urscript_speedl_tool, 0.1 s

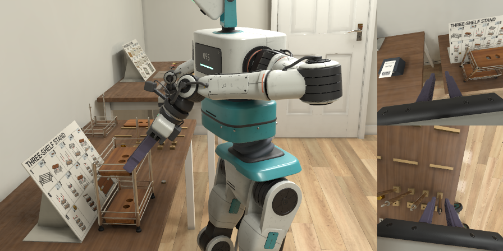R -98 647 1948, 0 100 0, 99 0 -11, 29. L -166 425 1008, -64 77 6, 10 0 100, 32. Base. Camera 729, -1 31 95, 100 4 0

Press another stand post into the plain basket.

speedl(in_tool([0.000, 0.000, 0.000, 0.00, 0.00, 0.00]), a=5) # right
rq_move(254) # right
speedl(in_tool([0.000, 0.000, 0.000, 0.00, 0.00, 0.00]), a=5) # left
rq_move(190) # left
set_base([0.000, 0.000, 0.00])
